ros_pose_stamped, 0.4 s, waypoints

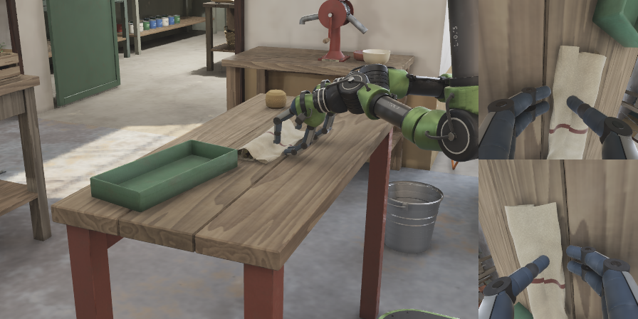R 462 -74 34, 55 0 -84, -84 0 -55, 23, tips 0 -21 145, 12 19 146, -12 19 146. L 463 78 35, 55 0 -84, 84 0 55, 22, tips 0 20 145, 12 -19 147, -12 -19 147. Base. Camera -87 1468 511, 41 -85 -33, -90 -44 -1
right_pose: {position: {x: 0.4615, y: -0.0737, z: 0.0335}, orientation: {x: -0.679, y: 0.676, z: -0.202, w: 0.201}}
right_gripper: {position: 0.0229}
right_thumb: {thumb_x: 0.0000, thumb_y: -0.0207, thumb_z: 0.1453}
right_index: {index_x: 0.0115, index_y: 0.0193, index_z: 0.1463}
right_middle: {middle_x: -0.0115, middle_y: 0.0194, middle_z: 0.1464}
left_pose: {position: {x: 0.4635, y: 0.0776, z: 0.0355}, orientation: {x: 0.676, y: 0.679, z: 0.203, w: 0.202}}
left_gripper: {position: 0.0218}
left_thumb: {thumb_x: 0.0000, thumb_y: 0.0201, thumb_z: 0.1454}
left_index: {index_x: 0.0115, index_y: -0.0188, index_z: 0.1467}
left_middle: {middle_x: -0.0115, middle_y: -0.0189, middle_z: 0.1468}
base: {forward: 0.0000, left: 0.0000, turn_left: 0.000}

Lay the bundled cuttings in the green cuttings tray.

right_pose: {position: {x: 0.4502, y: -0.0738, z: 0.0440}, orientation: {x: -0.694, y: 0.693, z: -0.137, w: 0.136}}
right_gripper: {position: 0.0397}
right_thumb: {thumb_x: 0.0000, thumb_y: -0.0314, thumb_z: 0.1453}
right_index: {index_x: 0.0115, index_y: 0.0309, index_z: 0.1463}
right_middle: {middle_x: -0.0115, middle_y: 0.0300, middle_z: 0.1464}
left_pose: {position: {x: 0.4515, y: 0.0780, z: 0.0453}, orientation: {x: 0.691, y: 0.696, z: 0.137, w: 0.138}}
left_gripper: {position: 0.0392}
left_thumb: {thumb_x: 0.0000, thumb_y: 0.0317, thumb_z: 0.1455}
left_index: {index_x: 0.0115, index_y: -0.0306, index_z: 0.1468}
left_middle: {middle_x: -0.0115, middle_y: -0.0307, middle_z: 0.1468}
base: {forward: 0.0000, left: 0.0001, turn_left: 0.000}
